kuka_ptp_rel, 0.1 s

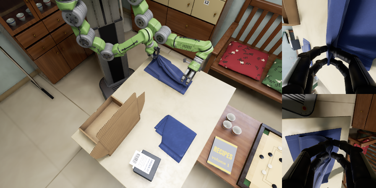R joints -55 3 29 95 141 143 76, 287 223 97, -8 38 -92, -35 85 39, 1, tips 17 -2 146, 18 15 146, -18 11 147, -18 -7 146. L joints 30 17 35 49 94 -130 -42, 588 285 66, 26 -67 -70, -24 65 -72, 0, tips 18 6 146, 18 -10 146, -18 -8 147, -18 9 146. Torso joints 655. Base. Camera 1013 -285 995, -46 24 -86, 49 87 -2

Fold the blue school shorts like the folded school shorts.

R: PTP_REL {A1 0.69, A2 -1.41, A3 3.80, A4 -1.52, A5 -4.23, A6 4.53, A7 -4.88}
R: GRIP(0.0)
L: PTP_REL {A1 -0.71, A2 -0.53, A3 0.91, A4 0.53, A5 -0.69, A6 -0.12, A7 1.54}
L: GRIP(0.3)
